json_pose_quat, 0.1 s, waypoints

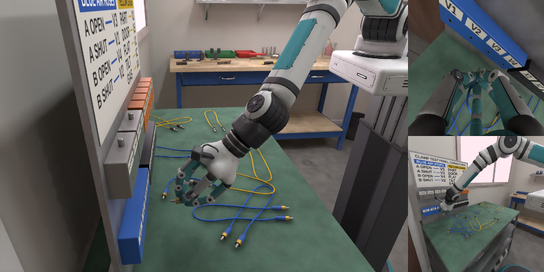R 684 471 138, 65 9 -75, -9 -98 -20, 10, tips 0 -12 147, 12 -4 147, 8 10 146, -6 13 147, -13 -6 148. Base. Camera 641 941 520, 1 -90 -45, -100 -1 1
{"arm": {"position": [0.684, 0.471, 0.138], "rotation": [0.078, -0.932, 0.076, -0.345], "gripper": 0.010, "thumb": [0.000, -0.012, 0.147], "index": [0.012, -0.004, 0.147], "middle": [0.008, 0.010, 0.146], "ring": [-0.006, 0.013, 0.147], "little": [-0.013, -0.006, 0.148]}, "base": [0.000, 0.000, 0.000]}

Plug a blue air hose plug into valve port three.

{"arm": {"position": [0.716, 0.477, 0.133], "rotation": [0.075, -0.935, 0.094, -0.333], "gripper": 0.015, "thumb": [0.000, -0.012, 0.146], "index": [0.012, -0.004, 0.146], "middle": [0.007, 0.010, 0.146], "ring": [-0.012, -0.022, 0.128], "little": [0.007, 0.024, 0.125]}, "base": [0.001, 0.000, 0.000]}
